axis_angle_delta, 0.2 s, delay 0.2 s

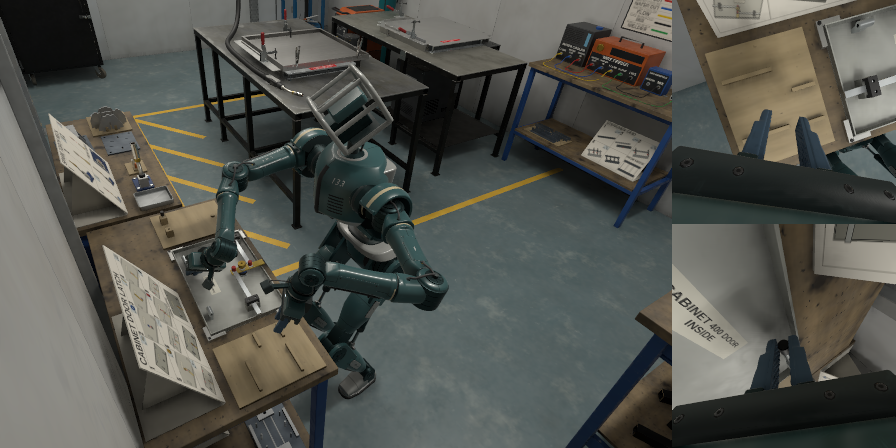R 583 -67 30, 35 -58 -73, 89 -3 45, 13. L 480 338 138, 32 -21 -92, -53 -85 1, 30. Base. Camera 813 1013 1055, -46 -64 -62, -83 55 5

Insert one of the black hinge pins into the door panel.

right position: 0.2 -0.3 0.1; rotation: -0.52 0.24 -0.82 0.7; gripper: 0.0
left position: 0.0 0.0 0.0
base: 0.0 0.0 0.0
